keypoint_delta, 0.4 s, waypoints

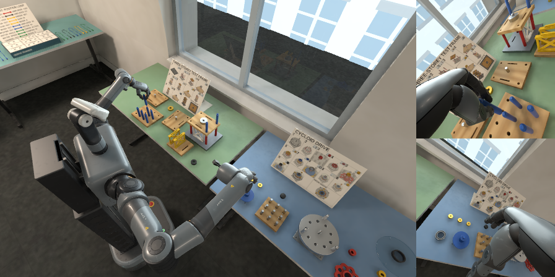R 177 902 473, 0 100 0, 85 0 52, 96, tips 17 -13 122, 29 106 123, 6 107 125, -18 107 121. L -420 1006 1180, 0 100 0, -95 0 -31, 7, tips 17 -33 123, 24 -55 125, 6 -57 124, -14 -43 56. Base. Camera 1207, 2 78 63, 100 -3 0

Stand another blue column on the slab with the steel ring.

R500500500 L645470466506500504493500499t502487496i499506498m500505498r500500500 B500500500
